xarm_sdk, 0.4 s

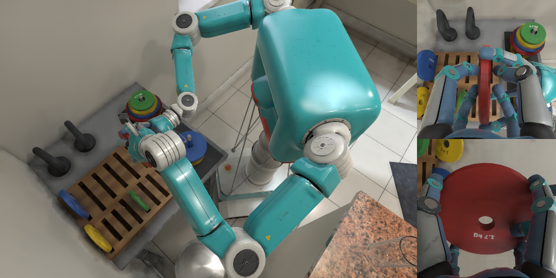R 547 145 978, 75 66 -3, 27 -28 92, 126, tips 0 -76 121, 74 0 122, 0 74 121, -76 0 121. L 543 149 1027, 49 -51 -71, -18 -85 49, 31, tips 0 22 123, 23 0 123, 0 -22 123, -21 0 123. Base. Camera 382 499 1670, -7 -47 -88, -99 11 2
right.set_servo_cartesian([546.7, 144.6, 977.7, 91.6, -23.0, 130.4])
right.set_gripper_position(850)
right.move_thumb(0.0, -76.0, 121.1)
right.move_index(74.4, 0.0, 121.7)
right.move_middle(0.0, 74.2, 121.5)
right.move_ring(-75.9, 0.0, 121.0)
left.set_servo_cartesian([543.4, 149.5, 1027.2, 145.3, -30.6, 7.3])
left.set_gripper_position(207)
left.move_thumb(0.0, 21.7, 123.0)
left.move_index(22.7, 0.0, 122.9)
left.move_middle(0.0, -22.4, 122.9)
left.move_ring(-21.5, 0.0, 122.8)
base.move(0.0, 0.0, 0.0)

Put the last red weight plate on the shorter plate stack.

right.set_servo_cartesian([546.1, 144.0, 982.4, 91.3, -22.9, 130.5])
right.set_gripper_position(822)
right.move_thumb(0.0, -44.9, 127.1)
right.move_index(30.4, -2.0, 126.7)
right.move_middle(-1.0, 33.2, 126.5)
right.move_ring(-28.9, -2.0, 126.0)
left.set_servo_cartesian([533.1, 159.9, 1042.5, 145.4, -30.6, 7.2])
left.set_gripper_position(202)
left.move_thumb(0.0, 21.4, 122.7)
left.move_index(22.1, 0.0, 123.8)
left.move_middle(0.0, -21.5, 122.9)
left.move_ring(-21.5, 0.0, 122.3)
